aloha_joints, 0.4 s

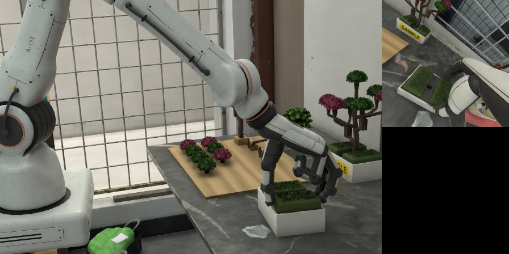R joints 18 16 117 36 17 -59, 635 -125 77, 0 -2 -100, 100 0 0, 89, tips 21 8 177, 33 118 178, 9 118 178, -14 60 79, -31 60 72. Torso joints 430. Base. Camera 289 -1169 544, 11 96 -27, 99 -13 -6
[0.310, 0.282, 2.036, 0.633, 0.301, -1.031, 0.65, 0.021, 0.008, 0.177, 0.033, 0.118, 0.178, 0.009, 0.118, 0.178, -0.014, 0.060, 0.079, -0.031, 0.060, 0.072, 0.430, 0.000, 0.000, 0.000]

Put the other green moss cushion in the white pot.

[0.309, 0.296, 2.043, 0.700, 0.280, -1.088, 0.55, 0.022, 0.024, 0.177, 0.033, 0.110, 0.178, 0.009, 0.110, 0.177, -0.014, 0.061, 0.079, -0.031, 0.060, 0.072, 0.430, 0.000, 0.000, 0.000]
